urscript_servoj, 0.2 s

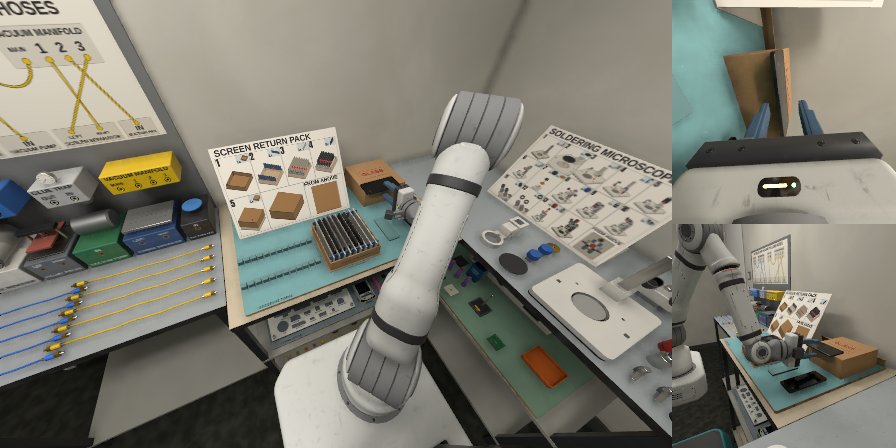R joints 51 33 128 125 70 -74, 538 -315 96, 99 0 -15, 15 0 99, 41. Torso joints 380. Base. Head -23 46. Camera -3 119 612, 64 -27 -72, -39 -92 0
servoj([0.8850, 0.5715, 2.2335, 2.1892, 1.2155, -1.2979])
rq_move(160)
set_torso([0.380])
set_base([0.000, 0.000, 0.0000])
set_head([-0.3994, 0.8094])

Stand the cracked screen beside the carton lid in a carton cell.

servoj([0.8711, 0.5985, 2.2211, 2.2162, 1.2514, -1.3159])
rq_move(169)
